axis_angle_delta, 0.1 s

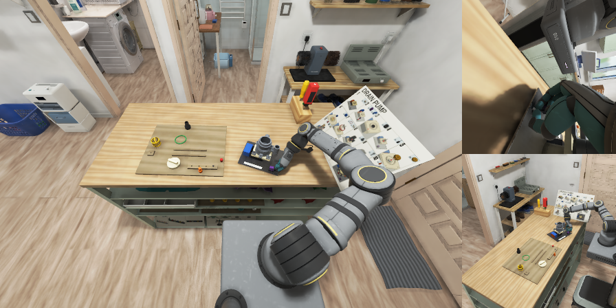R 438 -61 11, 19 36 -91, -89 46 0, 0, tips 15 32 90, 16 45 91, 5 37 60. Base. Head 0 53. Camera 14 157 675, 60 0 -80, 0 -100 0

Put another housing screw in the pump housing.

position: 0.1 0.1 0.9; rotation: -0.32 0.41 -0.86 0.1; thumb: 0.1 0.2 -0.1; index: 0.0 -0.3 -0.2; middle: 0.0 0.0 -0.2
base: 0.0 0.0 0.0
head: 0.1 0.0
